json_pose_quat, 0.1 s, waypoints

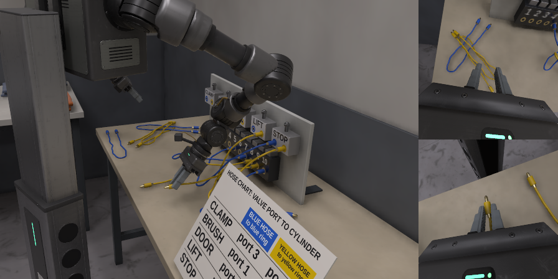R 216 -191 72, -54 28 -79, 46 89 0, 14. L 468 348 196, 56 -32 -77, -50 -87 0, 30. Base. Camera -530 -1060 687, 67 65 -37, 70 -71 3
{"right": {"position": [0.216, -0.191, 0.072], "rotation": [0.314, -0.223, -0.920, -0.074], "gripper": 0.014}, "left": {"position": [0.468, 0.348, 0.196], "rotation": [0.087, 0.908, -0.241, 0.331], "gripper": 0.030}, "base": [0.000, 0.000, 0.000]}

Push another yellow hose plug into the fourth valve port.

{"right": {"position": [0.252, -0.154, 0.128], "rotation": [0.296, -0.401, -0.856, -0.139], "gripper": 0.000}, "left": {"position": [0.468, 0.347, 0.196], "rotation": [0.087, 0.908, -0.240, 0.331]}, "base": [-0.001, 0.000, 0.000]}
